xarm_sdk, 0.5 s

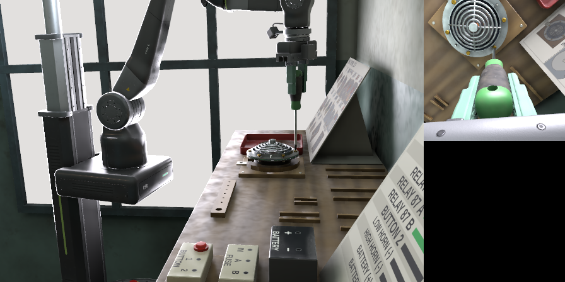R 629 -41 219, 0 0 -100, 42 91 0, 31. Base. Camera 893 -1253 378, -38 90 -23, 92 38 -4
arm.set_servo_cartesian([629.2, -41.0, 219.4, 179.9, -0.1, 155.1])
arm.set_gripper_position(243)
base.move(0.0, 0.0, 0.0)

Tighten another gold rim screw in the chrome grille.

arm.set_servo_cartesian([625.8, -43.4, 216.6, 179.8, -0.1, 92.6])
arm.set_gripper_position(166)
base.move(0.1, -0.1, 0.0)
